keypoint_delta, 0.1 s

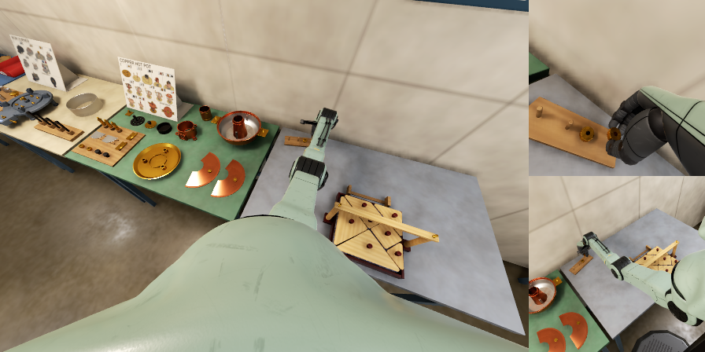R 286 733 737, 0 100 0, 30 0 95, 19, tips 19 37 148, 31 75 150, 8 74 150, -13 49 71. Base. Camera 1613, 0 84 54, 100 0 0

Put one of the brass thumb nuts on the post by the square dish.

R500477500505501514496501486t502515496i498491497m499493497r500500498 B500500500
